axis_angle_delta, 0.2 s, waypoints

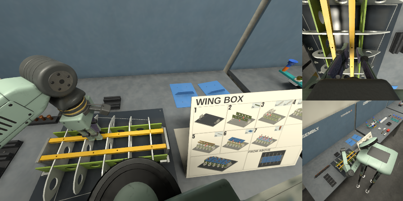R 467 112 96, 0 0 -100, 98 -20 0, 22. Base. Head -17 49. Camera 230 -23 481, 63 -20 -75, -30 -96 0

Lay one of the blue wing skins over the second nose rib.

position: 0.8 -4.1 1.1; rotation: 0.05 0.21 0.98 0.5; gripper: 2.6
base: 0.0 0.0 0.0
